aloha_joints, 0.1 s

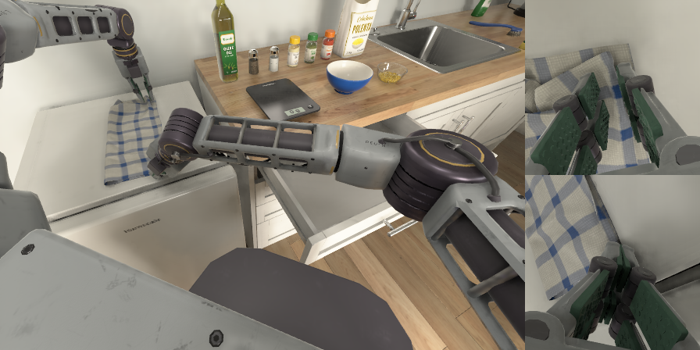R joints 85 -16 -94 81 -110 49 -67, 378 421 111, 11 63 -77, -13 -75 -64, 0. L joints -58 128 27 53 122 -67 36, 653 683 131, 11 13 -98, 75 -66 0, 20. Torso joints 231. Camera 99 31 553, 61 22 -76, 34 -94 0
[-1.006, 2.239, 0.472, 0.926, 2.130, -1.170, 0.629, 0.18, 1.478, -0.280, -1.635, 1.416, -1.917, 0.859, -1.165, 0.00, 0.231]

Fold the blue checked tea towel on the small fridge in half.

[-0.960, 2.202, 0.463, 0.930, 2.117, -1.204, 0.599, 0.18, 1.477, -0.281, -1.636, 1.415, -1.917, 0.858, -1.165, 0.00, 0.231]
